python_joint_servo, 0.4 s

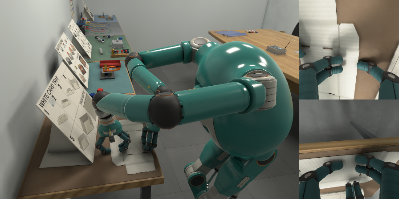R joints 102 29 -83 116 58 -85 21, 402 63 5, 34 10 -94, -3 99 10, 25, tips 0 -22 130, 12 20 131, -12 21 131. L joints 110 42 -92 81 -76 76 60, 520 69 6, -15 -2 -99, 99 1 -15, 30, tips 0 26 132, 12 -21 131, -12 -21 131. Torso joints 411. Base. Camera 540 810 629, -18 -86 -47, -98 20 2
right.servo_j([1.787, 0.498, -1.446, 2.022, 1.005, -1.489, 0.366])
right.gripper.move(0.025)
right.move_thumb(0.000, -0.022, 0.130)
right.move_index(0.012, 0.020, 0.131)
right.move_middle(-0.012, 0.021, 0.131)
left.servo_j([1.913, 0.740, -1.598, 1.416, -1.327, 1.333, 1.041])
left.gripper.move(0.030)
left.move_thumb(0.000, 0.026, 0.132)
left.move_index(0.012, -0.021, 0.131)
left.move_middle(-0.012, -0.021, 0.131)
torso.move(0.411)
base.move(0.000, 0.000, 0.000)

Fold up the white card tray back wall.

right.servo_j([1.776, 0.495, -1.460, 2.015, 0.988, -1.479, 0.367])
right.gripper.move(0.028)
right.move_thumb(0.000, -0.023, 0.132)
right.move_index(0.012, 0.024, 0.134)
left.servo_j([1.928, 0.731, -1.573, 1.367, -1.243, 1.425, 0.996])
left.gripper.move(0.013)
left.move_thumb(0.000, 0.015, 0.127)
